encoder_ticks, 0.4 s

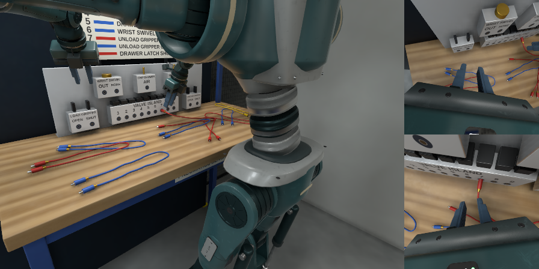R joints 79 27 -97 93 60 -62 51, 536 -58 89, 37 15 -91, 39 -92 1, 26. L joints 104 74 -106 118 81 -55 21, 488 284 229, 50 -24 -83, -43 -90 0, 26. Torso joints 485. Base. Camera -289 499 345, 68 -63 -38, -67 -74 3
2949,2359,940,3110,2736,1337,2630,26,3236,2893,843,3386,2967,1427,2292,26,485,0,0,2048

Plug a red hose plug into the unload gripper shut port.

2954,2390,933,3124,2893,1438,2212,26,3237,2893,843,3386,2967,1426,2292,26,484,0,0,2048
